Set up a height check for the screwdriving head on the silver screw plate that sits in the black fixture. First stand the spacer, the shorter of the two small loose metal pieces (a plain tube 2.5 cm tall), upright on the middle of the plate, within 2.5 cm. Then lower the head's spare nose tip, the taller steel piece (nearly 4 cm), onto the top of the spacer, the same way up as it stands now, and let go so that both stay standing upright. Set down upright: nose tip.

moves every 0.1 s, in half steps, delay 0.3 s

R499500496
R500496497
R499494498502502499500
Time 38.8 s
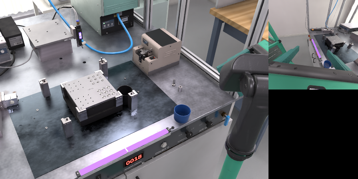C541 R574645427414546477479511597128e694586365

R497492502502504499500
R494490505503506498500
R492488509504510499500
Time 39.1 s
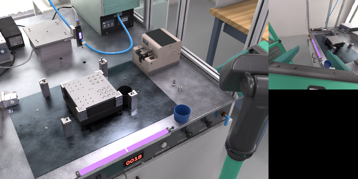C541 R574645426414546477479511597128e694586365

R489484509506512498500
R488482514506514495500
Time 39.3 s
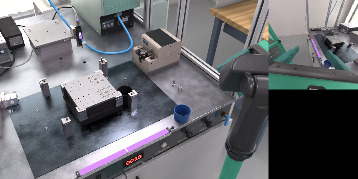C541 R574644427414547478481510598128e693585365

R484480518508516494500
R482480522509518495500
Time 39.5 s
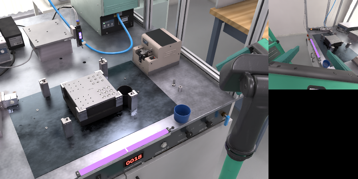C541 R573643428414548481483509598128e692584363

R480482523509520495500e458474485
R477484529508522494500e448470485
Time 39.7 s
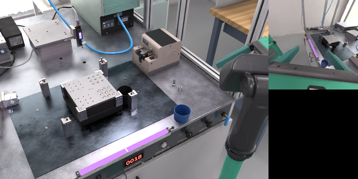C541 R572642430414549486488507599128e690582360

R474486531509524493500e438468486
R475490536509524493500e436468490
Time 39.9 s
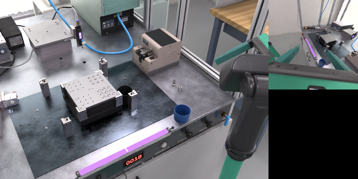C541 R570640432414551493495505600128e686579356

R470494536509524493500e424468494
R470502542509524493500e416466500
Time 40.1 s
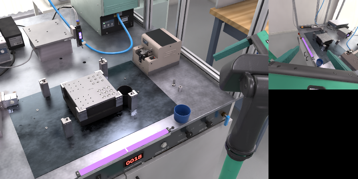C541 R568639435416554501502502600128e680576351

R466508545508526494500e405466506
R467516549508526494500e396468514
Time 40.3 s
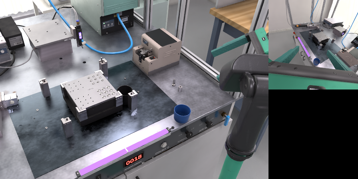C541 R565638439418556510511498599128e674573348

R468526553507524492500e385470522
R471534556505524493500e377472531
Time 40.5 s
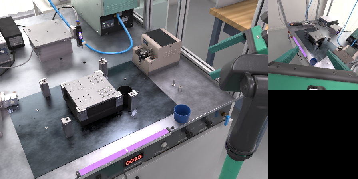C541 R562638444420558518519495598128e667570345

R473542560503524495500e374478541
R479550560503524495500e376484550
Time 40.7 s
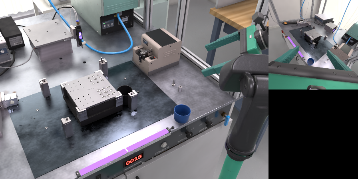C541 R559640450424559527528492596128e660567344

R480560562501522494500e376488560
R486564560500522497500e381496569
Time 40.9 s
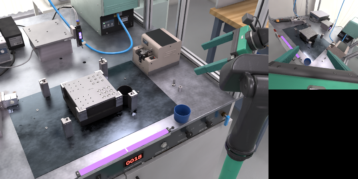C541 R556643456428561534535489593128e650565345

R490566559499520498500
R497574561499522498500
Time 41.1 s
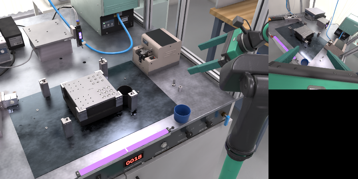C541 R554648463432562540542488590128e641564347

R496576557497520500500
R500572548498518501500e427518591
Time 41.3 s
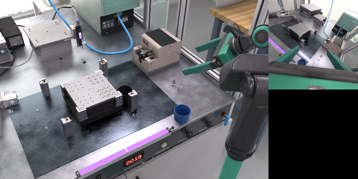C541 R552655469436562545548487587128e632563351

R506576549497518502500e438522595
R512572544497516502500e451524595
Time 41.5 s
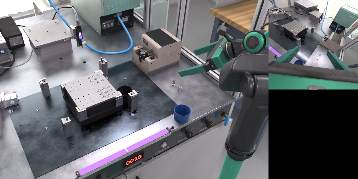C541 R552663476440563549555488583128e624563358

R509568537495514504500e457528593
R511564533495514504500e467528590
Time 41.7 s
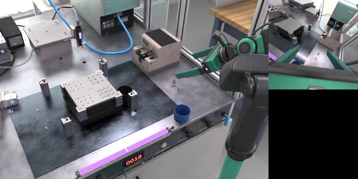C541 R551670481443564552560489579128e618564364

R511558527497514505500e474530587
R511554524497512505500e481530582
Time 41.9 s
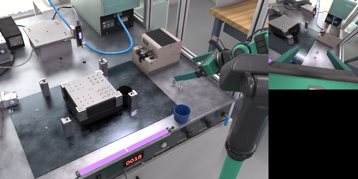C541 R553678486446564554565491576128e614566371

R511546520497510505500e486530575
R511538517498508504500e489528567
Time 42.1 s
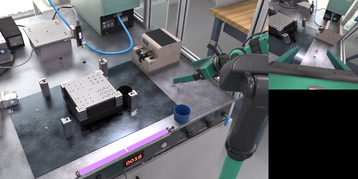C541 R554685490447564556568493573128e612568377

R509530511498508504500e492526560
R506526508497506502500e494524556
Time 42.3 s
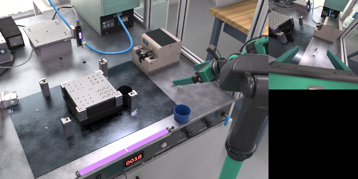C541 R555691493448564557572496570128e610570383

R502516506498504501500e496522547
R504512505498504501500
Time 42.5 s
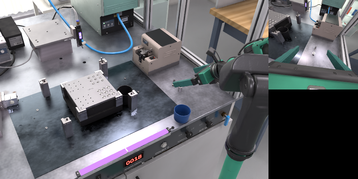C541 R556695495449564558574498567128e610571388

hold
hold
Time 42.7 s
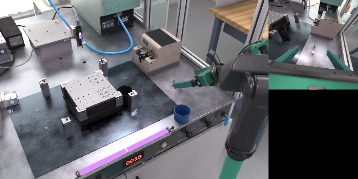C541 R557698496450564558575499566128e610573390

hold
hold
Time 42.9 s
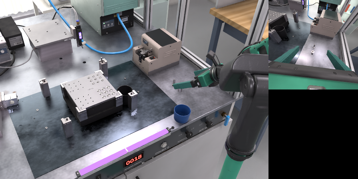C541 R558700496450564559576500565128e610573392

hold
hold
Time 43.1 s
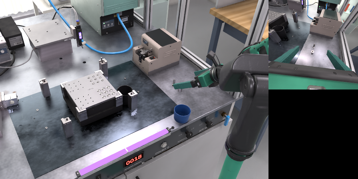C541 R558700496450564559577500564128e610573392

R498496497
hold
R499496496
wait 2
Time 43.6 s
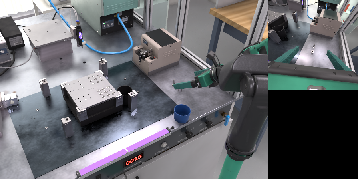C541 R558700496450564559577500564128e610573392

R497500500500500500460
R494508502500500500460
